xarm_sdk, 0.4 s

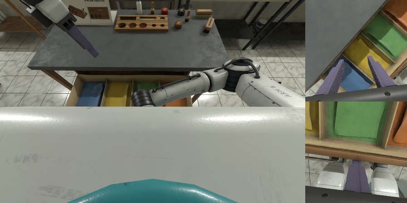R 222 31 720, -11 0 -99, -1 -100 0, 0. L 480 249 977, 15 -13 -98, -65 -76 0, 60. Base. Head 0 66. Camera 130 0 1257, 41 0 -91, 0 -100 0
right.set_servo_cartesian([221.8, 31.2, 720.5, -179.9, 6.5, -0.5])
right.set_gripper_position(0)
left.set_servo_cartesian([480.3, 248.7, 977.2, 180.0, -11.4, -40.5])
left.set_gripper_position(401)
base.move(0.0, 0.0, 0.0)
head.move(0.0, 65.9)

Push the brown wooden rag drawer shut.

right.set_servo_cartesian([230.7, 32.1, 720.4, -180.0, 5.6, -0.5])
right.set_gripper_position(1)
base.move(-0.1, -0.1, 0.0)
